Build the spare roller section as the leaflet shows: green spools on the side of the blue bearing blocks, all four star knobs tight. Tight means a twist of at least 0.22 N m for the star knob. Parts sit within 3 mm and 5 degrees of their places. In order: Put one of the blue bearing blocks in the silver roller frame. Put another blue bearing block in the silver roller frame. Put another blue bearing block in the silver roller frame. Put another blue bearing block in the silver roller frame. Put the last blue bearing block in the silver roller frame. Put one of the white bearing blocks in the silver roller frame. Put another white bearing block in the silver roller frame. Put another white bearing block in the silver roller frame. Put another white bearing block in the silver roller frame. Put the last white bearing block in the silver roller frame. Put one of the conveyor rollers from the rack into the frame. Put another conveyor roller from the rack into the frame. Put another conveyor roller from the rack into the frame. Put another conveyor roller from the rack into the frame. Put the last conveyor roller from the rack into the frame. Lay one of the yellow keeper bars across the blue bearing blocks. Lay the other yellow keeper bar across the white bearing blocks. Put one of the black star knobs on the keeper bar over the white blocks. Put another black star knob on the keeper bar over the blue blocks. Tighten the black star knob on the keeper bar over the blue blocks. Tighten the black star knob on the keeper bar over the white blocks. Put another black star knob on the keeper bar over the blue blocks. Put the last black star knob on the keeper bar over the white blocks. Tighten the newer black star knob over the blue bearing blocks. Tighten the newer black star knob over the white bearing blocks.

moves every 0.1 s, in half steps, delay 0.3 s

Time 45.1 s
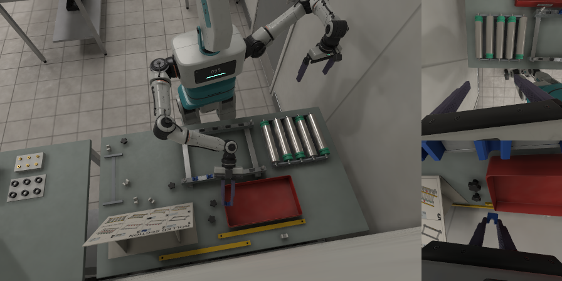C565 R520792307498549413600500498029e452732372 L617736441499600500405499469128e613691512

R575502595500488500500
R573500595500488500500
R565506586500488500500e560492523
R550514568500490500500e553486523
R531524541
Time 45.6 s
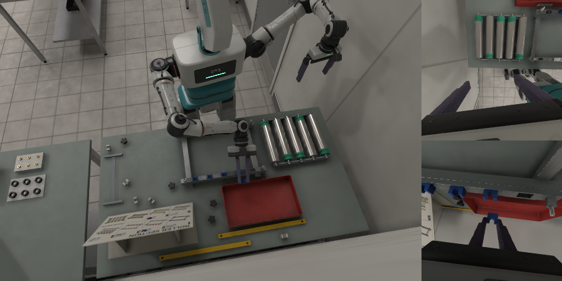C565 R540792333508549413600500509029e467733376 L617736441499600500405499469128e613691512

R513532519
R505524506
hold
R500500500500498500500
hold
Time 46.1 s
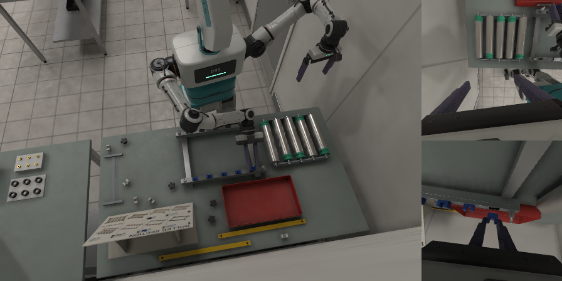C565 R549798346512549414599500514029e476735380 L617736441499600500405499469128e614691512

hold
hold
R502504501
R503508499
R502510501
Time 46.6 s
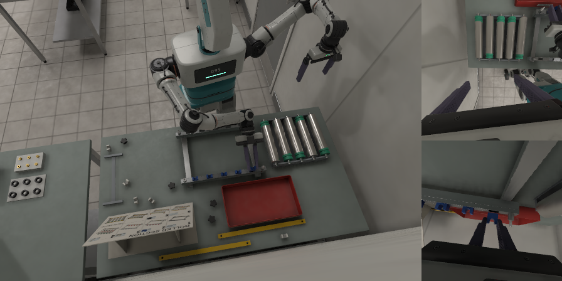C565 R549798346513549414599500515029e476734380 L617736441499600500405499469128e614691512

R500510500
R500512500
R500512500
R500516500
R501514498
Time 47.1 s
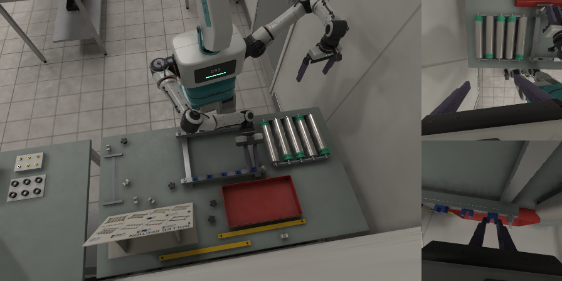C565 R550800346513549414599500515029e476736381 L617736441499600500405499469128e614691512

R500506500
hold
hold
R500500500500500500514
R500500500500500500511
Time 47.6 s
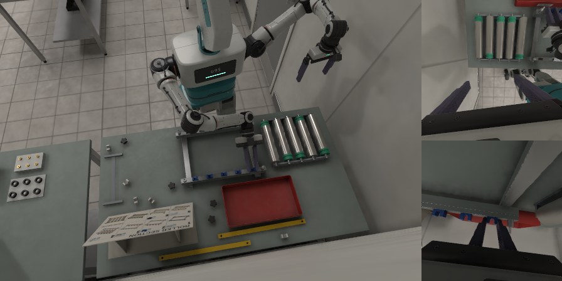C565 R550803346513549414599500515029e477738381 L617736441499600500405499469128e614691512

hold
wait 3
R496492499
R491468495502502501500
R469458484506514500500
R426472470517536499500
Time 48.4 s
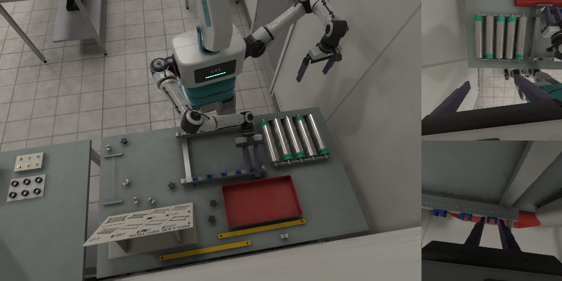C565 R550802346513549414599500515040e476737381 L617736441499600500405499469128e614691512

R388490456525556500503
R380502455526560498500
R381508458527560496500e457500482
R379508457526560491500
R379504457525560489494
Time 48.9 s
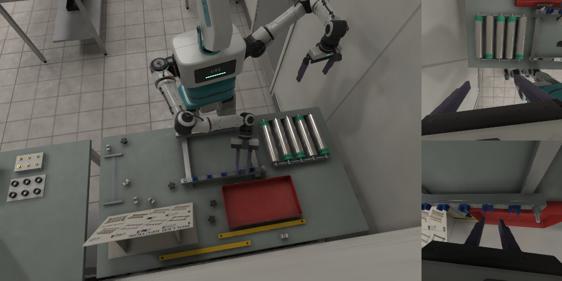C565 R532796339489561422599499485040e470734377 L617736441499600500405499469128e614691513

R379506459521560486500
R382506462520560483500
R386504464519560481504
R386504468517560478500
R386504476514560477500
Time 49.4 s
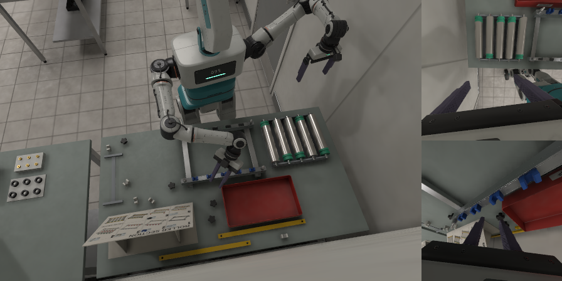C565 R496798326459581457572500430037e450735371 L617736441499600500405499469128e613692512

R388504481510560476500
R389504486508558475500
R391502486506558475500
R391502486502560473500
R389500486498560474503
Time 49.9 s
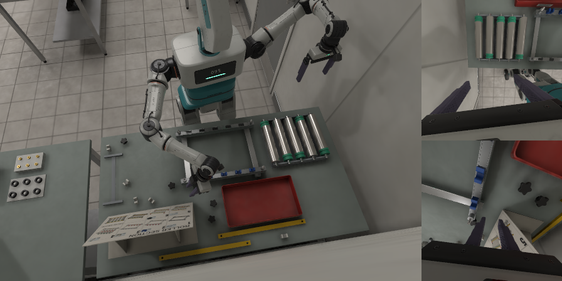C565 R464799319465593492522500403037e429737371 L617736441499600500405499469128e613692512

R387498485496558473500
R388498481493558475496e420496533
R391502480491558476500
R411512482490548480500
R448536492493528489506
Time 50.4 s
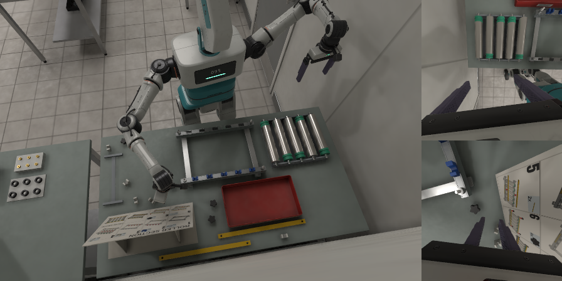C565 R437799316487599504472500404040e409738376 L617736441499600500405499469128e613692512

R482542496
R498526499
R500506500500500500500
hold
hold
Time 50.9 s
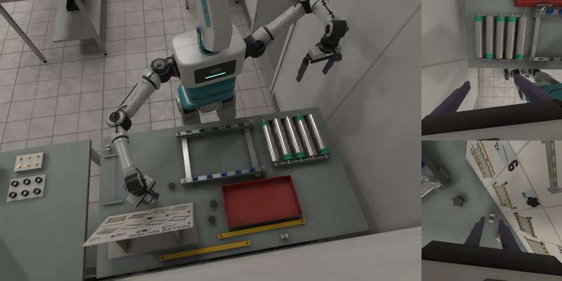C565 R421806313499600500445500416036e396740383 L617736441499600500405499469128e613691512

hold
hold
R500520500
R503542499500502500500
R503550499
R501542498
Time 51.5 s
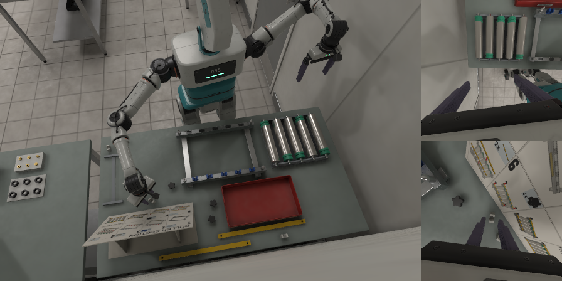C565 R421808313500600500445500417036e396740384 L617736441499600500405499469128e613691512

R501524498
hold
R500500500
R500500500500500500464
hold
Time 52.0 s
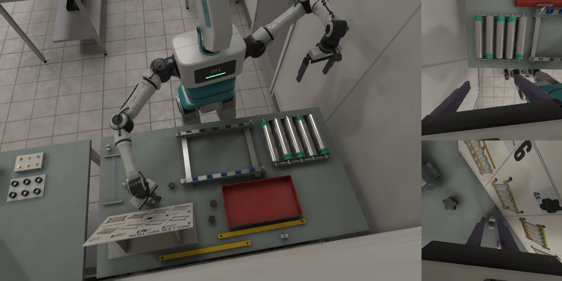C565 R421816312500600500444500417036e397744383 L617736441499600500405499469128e613691512

hold
hold
hold
hold
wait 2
R503472503
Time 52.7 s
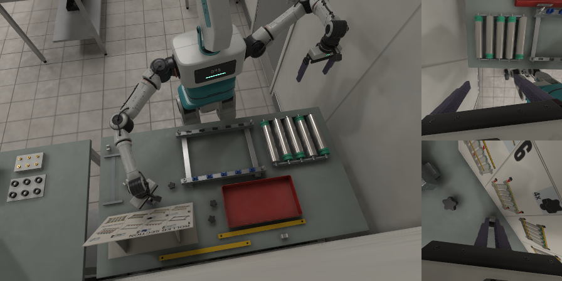C565 R421816312500600500444500417015e397744383 L617736441499600500405499469128e613691512

R508440507500496500500
R527416521500476500500
R548410540500452500500
R568428557502432501500
R581456568502418501500
R593482576502412501500
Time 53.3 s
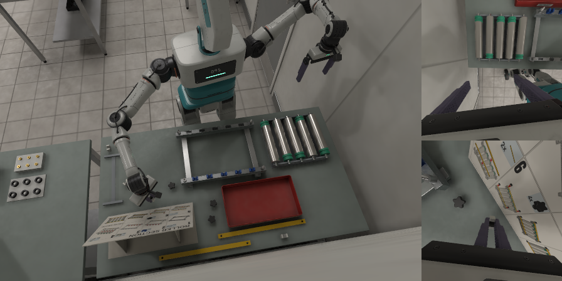C565 R426803316500600500455499411015e394738385 L617736441499600500405499469128e613691512

R597498583503410499500
R599504586503410499500
R597506583503408499500e519500487
R597506583502408501500
R597504583502410501500
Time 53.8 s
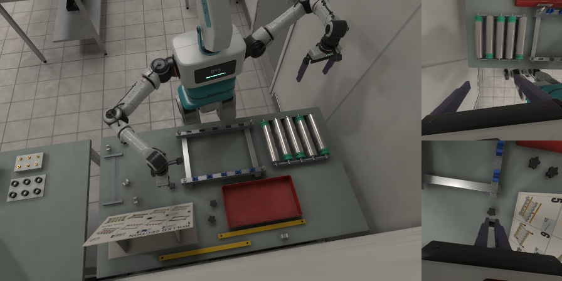C565 R446794333499600499523499403015e393738385 L617736441499600500405499469128e613691512

R599500586503410499500
R598498588503410499500
R595498585502410501500
R592498580502410501500
R594500580503412499500
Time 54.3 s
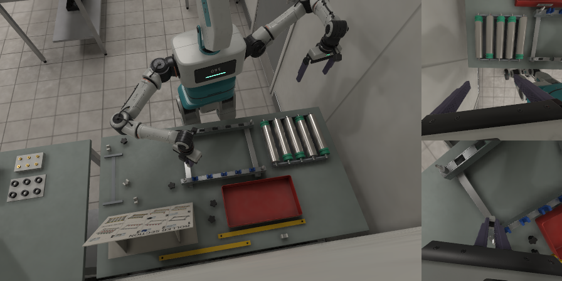C565 R476795358500600499592500462015e406739378 L617736441499600500405499469128e614691512

R598504582501412498500e596496476
R598504582501412498500
R597502579501410498500
R597502579501410498500
R596500581501412498500
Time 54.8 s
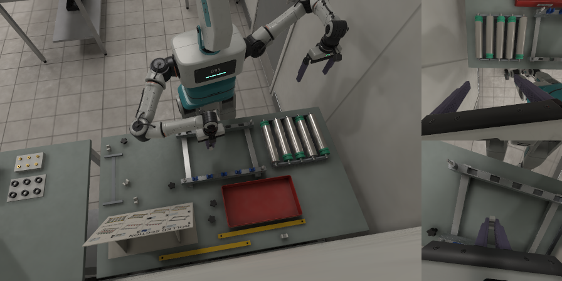C565 R499795379500600499593501537015e425739372 L617736441499600500405499469128e614691512

R595498583500412500500
R594496580500412500500
R581502570501420498500
R565514554501432498500
R540528534501460498500
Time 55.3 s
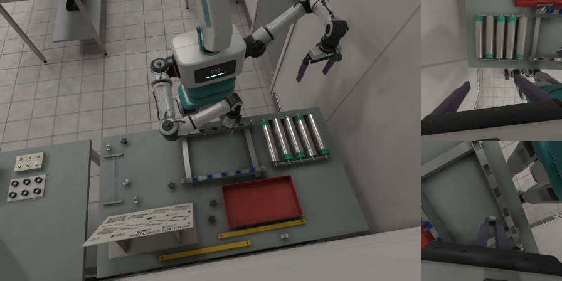C565 R525795402500600499533501594015e457738373 L617736441499600500405499469128e613691512

R518534516
R505524504
hold
hold
R500500500
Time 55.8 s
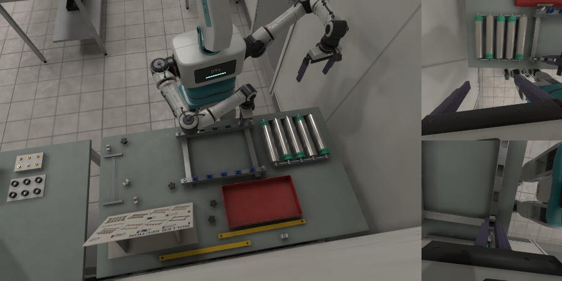C565 R540800415500600499484501599015e474739379 L617736441499600500405499469128e613691512

hold
R497504501
R496506501
R497508501
R499510502
R500512500
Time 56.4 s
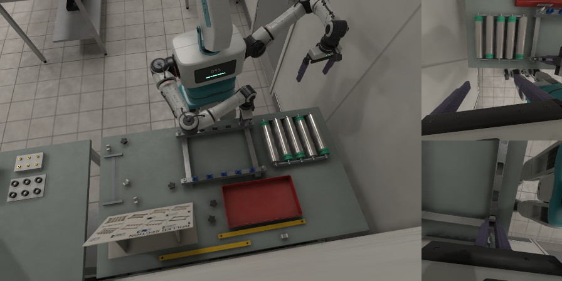C565 R539802415500600499485501599015e474740379 L617736441499600500405499469128e613691512

R500512500
R498512499
R497510501
hold
hold
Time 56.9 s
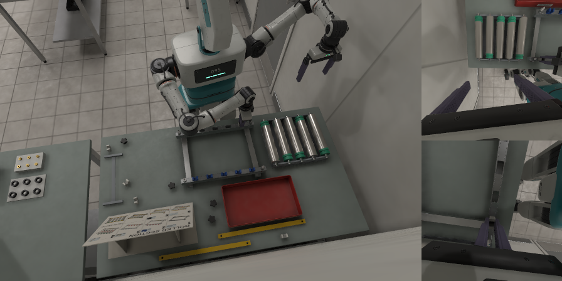C565 R539805415500600499485501599015e473742379 L617736441499600500405499469128e613691512

R500504500502500501500
L502502501
L507506504499496502500
L513510506497494503500
L517516507496492505500e506520514
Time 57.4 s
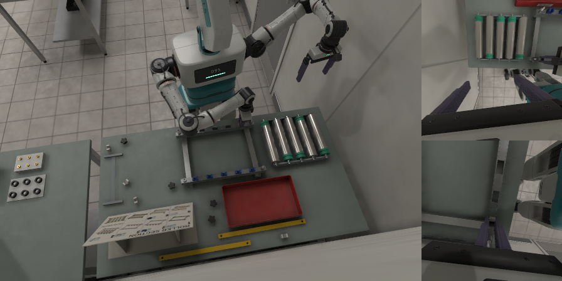C565 R539805415501600500485500599015e473742379 L617736441499600500405499469128e614691513

L520522510496490505500e505522516
L522526509496488507500
L524534510495488509500
L523542507495488509500
L520548504495488509500
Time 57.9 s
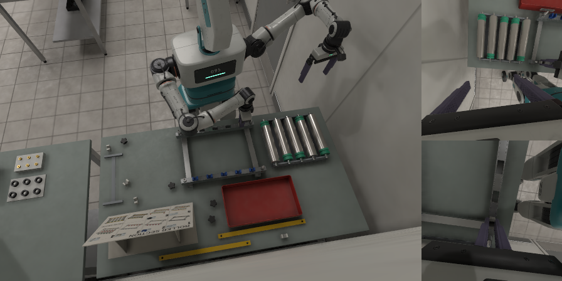C565 R539805415501600500485500599015e473742379 L621741443494600496408493461128e616698516

L515552499496490511500e517552507
L513556492496492511500e521562498
L507562483498494512500e522562490
L499562477499496510500e523562482
L491560468499498508500e523560474
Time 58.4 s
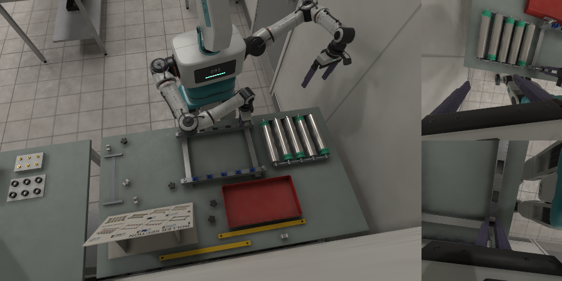C565 R539805415501600500485500599015e473742379 L626755444484598490414482452128e620712519

L486558460500502506500e522552465
L482554457503506503500e522542459
L481548454504508501500e518536451
L478540449503508499500e516528449
L478536449502510494500e515524446
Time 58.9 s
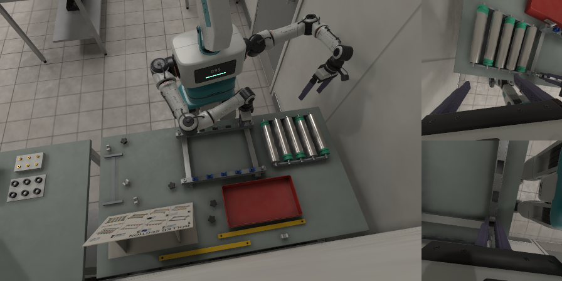C565 R539805415501600500485500599015e473742379 L624771434477597490416475453128e626727511

Re501500498 L480528452502510492500e511510447
Re501502498 L481520454503510490500e508498448
L485514453502510486500e504492447
Re500502500 L489510457503512484500e504486447
L492506466503510484500e501484456
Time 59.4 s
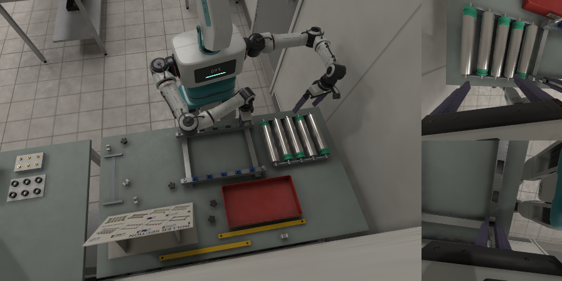C565 R539805415501600500485500599015e473741379 L619779423479598495411479459128e629732500

L496502473502506486500e500484466
Re500508500 L498502479502506488500e502482473
L502500482501504490500e498484479
L502498486501504492500e499486485
L501498490500502494500
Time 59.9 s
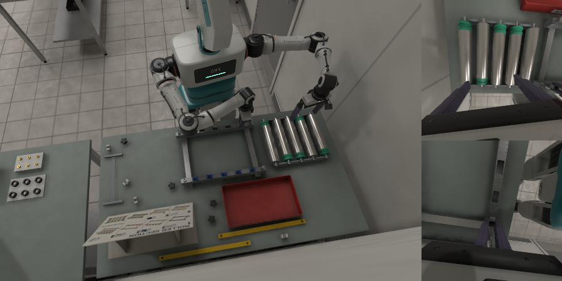C565 R539805415501600500485500599015e473741379 L616781413493600499406493466128e631729487

L502498494499502496500
hold
hold
hold
R500500500
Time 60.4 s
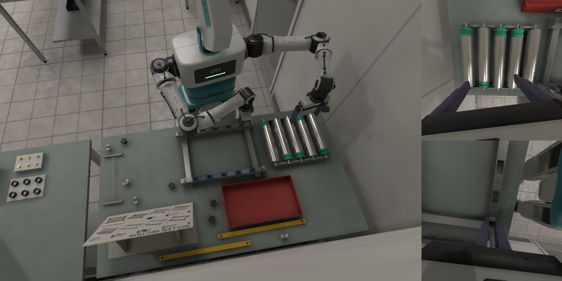C565 R539805415501600500485500599015e473742379 L617781410499600500405499469128e630726483

hold
hold
hold
R500500500500500500515
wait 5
R498492499 L492502493502506501493
R491470495 L472504476502520501500
R471454485 L449506456503536499479
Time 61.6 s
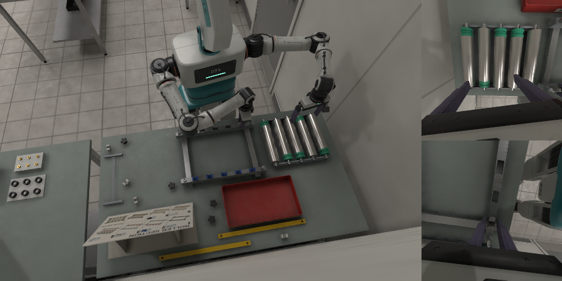C565 R539805415501600500485500599030e473742379 L617781410499600500405499469128e630726483

R439458462 L425508438504550499500
R411470444 L410508425506562500478
R398478438 L404508419506566500500e463488385
R395482439 L407510418504566499487e452484388
R395486441 L406514420503568497500
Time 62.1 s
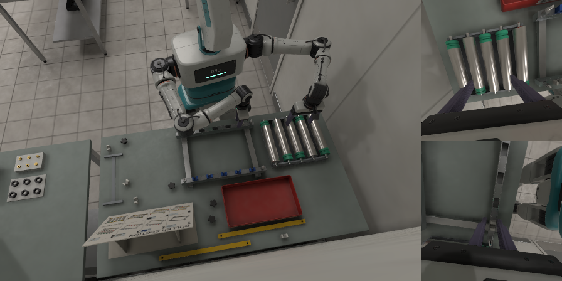C565 R530797409501600500485500599030e460738374 L604782400500600503400500500097e627724464

R395486439 L406514420503568497486
R397484436 L408512418503566497500
R397484436 L413512416501566496486
R396484438 L412512413499566496500
R398484438 L410512413499566496487e397498423
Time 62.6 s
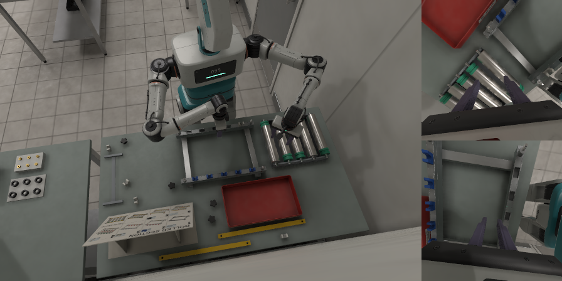C565 R505792394502600500485500599030e433737371 L582785379505600508416500555066e615722440

R400484439 L410514415499566496500e391500434
R398486438 L421518425499558496497e397510448
R396486438 L447534449497540497500e431516467
R397486436 L473536473496520499500
R397484436 L493520489
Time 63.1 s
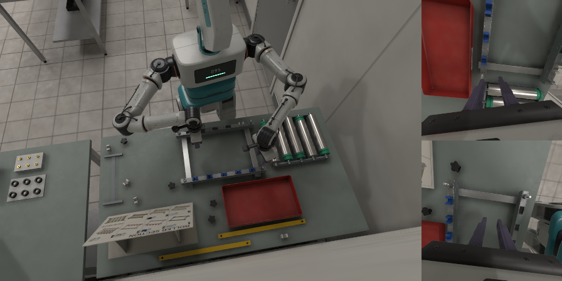C565 R474787375501600500485500599030e397735382 L555789354513599505470499595036e582724414

R397484436 L501504496498502499500
R398486438
R409490444
R430492455
R455494471
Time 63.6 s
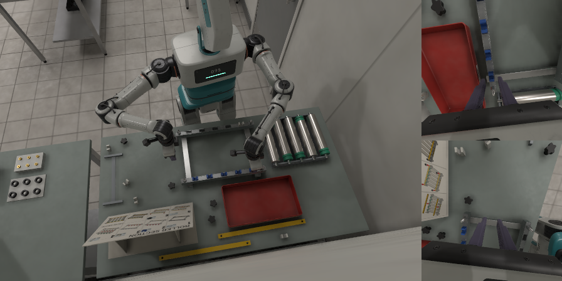C565 R445783357501600501485500599030e381733396 L550794349515599502484500599036e577726412

R479496487 L500500500
R495498496
hold
hold
hold
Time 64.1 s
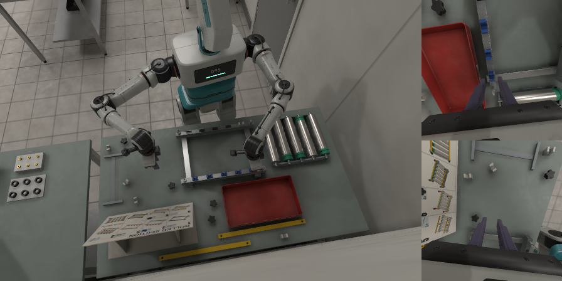C565 R432781349501600500485500599030e379733399 L550794348515599502484501599036e577726412

L503520499499500504500
L504538499498502508500
L504546499498502506500
L503538499
L498524499
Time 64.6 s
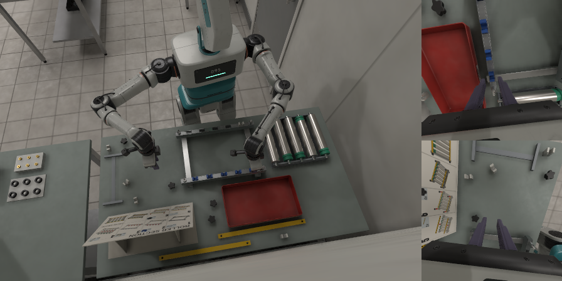C565 R432781349501600500485500599030e379733398 L550797348513599501484501599036e579729413

hold
hold
L502500501500500500464
hold
hold
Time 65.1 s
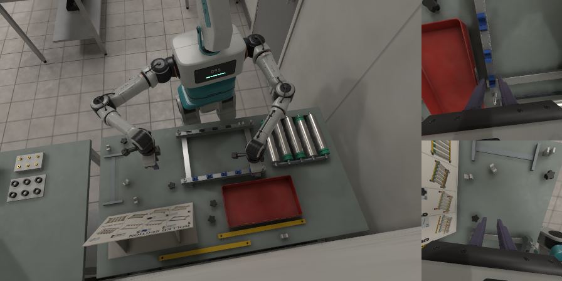C565 R432781349501600500485500599030e379733398 L550804348511599500485501599036e580732413

hold
hold
hold
hold
hold
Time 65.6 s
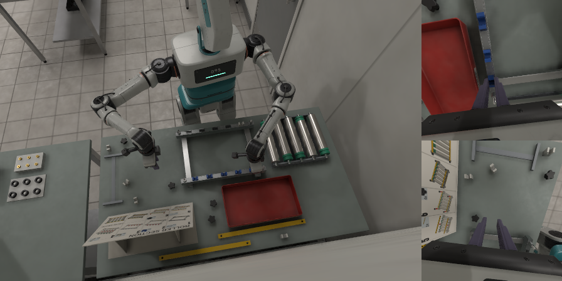C565 R432781349501600500485500599030e379733398 L550804348511599500485501599015e580732413

L501484498
L500470500499502502500
L500474500503502511500
L499488502506504521500
L502498501506504514500
L500500500503502505500
hold
